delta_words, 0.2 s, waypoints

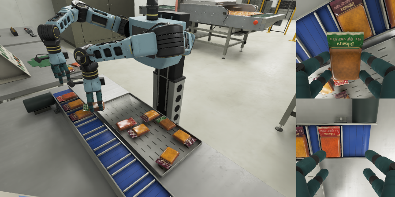R -438 376 787, 0 100 0, -65 0 76, 63, tips 19 -40 131, 19 40 131, -19 40 131, -19 -39 131. L -223 417 606, 0 100 0, -26 0 97, 47, tips 19 31 131, 19 -32 131, -19 -32 131, -19 32 131. Base. Camera 1388, 0 54 84, 100 -1 0

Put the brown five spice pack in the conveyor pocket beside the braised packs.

R right 0 tipaway 0 open 1t500500500i500501500m500501500r500499500 L left 1 down 2 near 46 tipnear 1 ccw 18 close 15t500490498i500516496m500517496r500484496 B500500500
